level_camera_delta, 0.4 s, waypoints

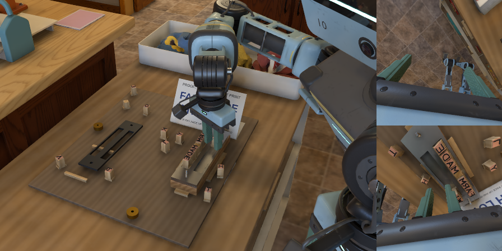R 72 639 804, 8 99 8, -65 -1 76, 25. L 166 408 234, 0 100 0, -23 0 97, 110. Base. Camera 737, 1 59 81, 100 -2 0

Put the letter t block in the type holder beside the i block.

R485515413499591499500 L500500500 B500500500
